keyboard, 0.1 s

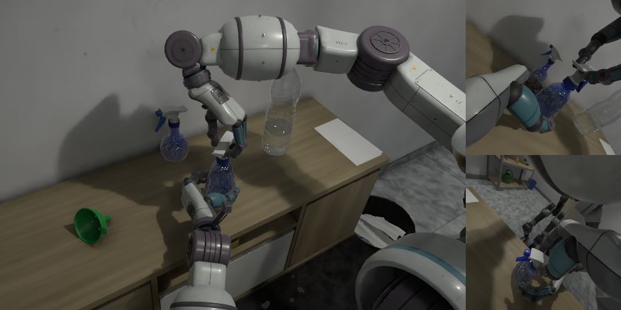R 28 682 781, 0 100 -1, 79 -1 -61, 26, tips 18 34 153, 34 77 154, 10 83 155. L 21 818 772, 51 31 80, 85 -1 -53, 75, tips 22 -9 153, 30 -101 155, 6 -108 155. Camera 889, 5 68 74, 100 -7 0

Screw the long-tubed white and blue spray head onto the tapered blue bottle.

R> r9 x1 thumb 0 -2 0 middle 0 1 0 L> x1 thumb 0 2 0 index 0 -2 0 middle 0 -1 0
